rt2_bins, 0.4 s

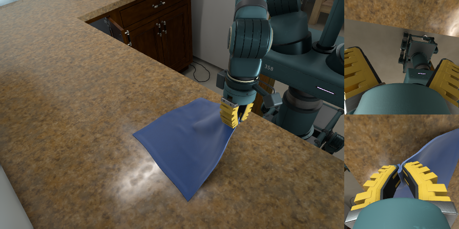R 613 15 115, 12 4 -99, 99 -5 12, 4. L 475 278 228, 0 0 -100, 0 -100 0, 87. Camera 974 227 550, -44 -55 -71, -72 69 -9

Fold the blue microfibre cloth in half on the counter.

0 189 125 130 132 111 126 238 128 128 128 128 128 128 1
